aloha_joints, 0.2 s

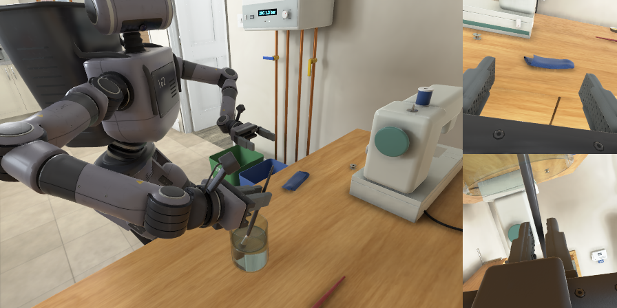R joints 45 90 -60 80 -14 54 -86, 473 -472 904, 63 68 -37, -70 70 11, 17. L joints 73 25 -115 106 -44 -49 -60, 474 -42 825, 71 -70 -7, -70 -71 -1, 94. Torso joints 278. Camera 485 -908 1227, -13 88 -46, 99 10 -7
[1.273, 0.439, -2.010, 1.859, -0.772, -0.857, -1.052, 1.00, 0.782, 1.565, -1.040, 1.404, -0.243, 0.947, -1.506, 0.18, 0.278]

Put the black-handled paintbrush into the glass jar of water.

[1.273, 0.438, -2.010, 1.859, -0.772, -0.857, -1.052, 1.00, 0.782, 1.566, -1.039, 1.403, -0.243, 0.949, -1.506, 0.34, 0.278]
